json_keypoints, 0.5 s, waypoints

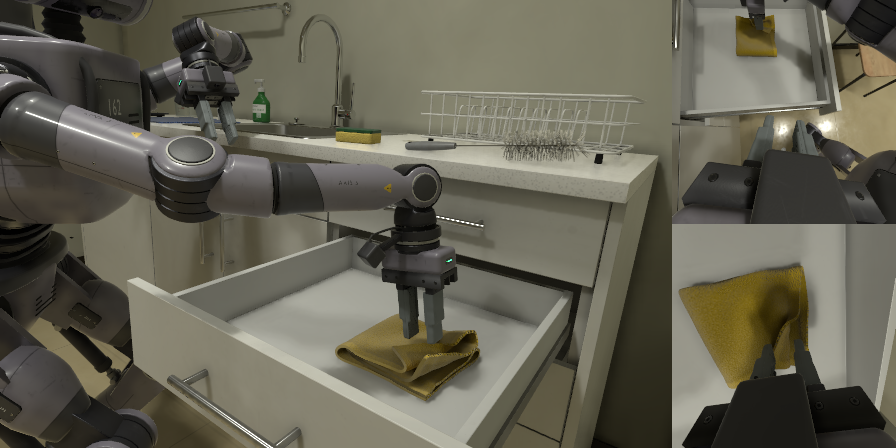R 638 -316 688, 13 -12 -98, 66 -73 18, 28. L 327 -49 933, 29 -49 -82, -86 -51 0, 28. Camera 432 -877 998, 13 96 -26, 99 -12 5
{"right": {"points": [623.0, -301.5, 805.9, 622.2, -298.7, 683.5, 653.9, -333.8, 691.9]}, "left": {"points": [291.4, 9.8, 1031.4, 305.9, -61.2, 932.7, 347.2, -36.8, 932.9]}}

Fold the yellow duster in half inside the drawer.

{"right": {"points": [569.0, -239.0, 947.6, 565.9, -234.1, 825.4, 597.8, -269.3, 832.6]}}
